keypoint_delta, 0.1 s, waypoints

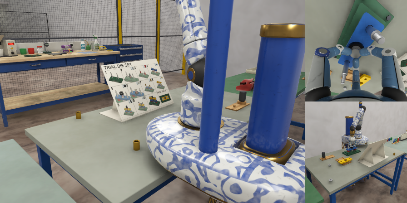R 231 345 1116, 0 100 -1, -72 1 69, 22, tips 0 -20 133, 15 9 133, -17 9 133. Base. Camera 442, 0 30 95, 100 -1 0

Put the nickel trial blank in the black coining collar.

R500514502489500509511500489t500504498i498499498m505497497 B500500500
